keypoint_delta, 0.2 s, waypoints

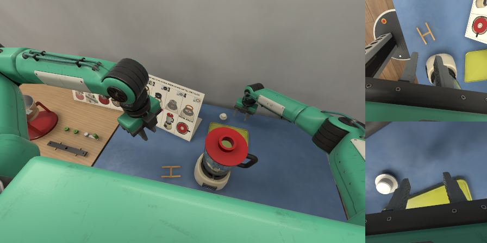R 358 702 536, 0 100 0, 85 0 -53, 58. L -112 401 238, 1 100 0, 60 -1 80, 28. Base. Head 12 54. Camera 1568, 0 82 58, 100 0 0

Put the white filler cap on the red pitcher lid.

R499500500500500500500499500 L497500500501500500501501500 B500500570 E501500
